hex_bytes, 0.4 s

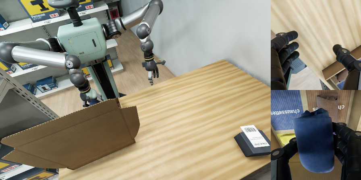R -332 611 434, 1 100 -5, 94 1 35, 35, tips 0 -27 145, 23 27 147, 0 26 146, -23 26 147. L 52 590 611, 12 97 -21, -29 -17 -94, 68, tips 0 44 145, 23 -42 147, 0 -42 147, -23 -42 147. Base. Camera 805, -9 74 66, 99 12 0

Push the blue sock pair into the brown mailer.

8007F3801800800800BB18008008008008008008008008008008008007F68097FB80080080074080080080080080080080080080080080080080070D801
